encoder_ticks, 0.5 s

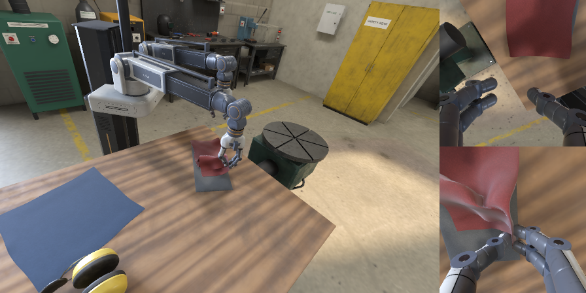R joints 35 93 209 1 -92 -48, 572 -530 69, 2 0 -100, 97 23 2, 0, tips 0 -9 147, 12 7 148, -12 7 148. L joints -44 99 212 -1 -99 57, 504 -263 140, 1 1 -100, -97 -22 -1, 38, tips 0 27 145, 12 -28 146, -12 -28 146. Torso joints 656. Camera 499 -1153 609, 3 80 -60, 99 7 14
2445,3102,209,2057,1004,1501,0,0,-9,147,12,7,148,-12,7,148,1549,3174,212,2041,924,2693,38,0,27,145,12,-28,146,-12,-28,146,656

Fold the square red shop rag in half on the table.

2469,3095,239,2057,1012,1476,0,0,22,128,12,-17,135,-12,-18,134,1521,3143,255,2041,957,2722,39,0,29,146,12,-28,147,-12,-28,147,656
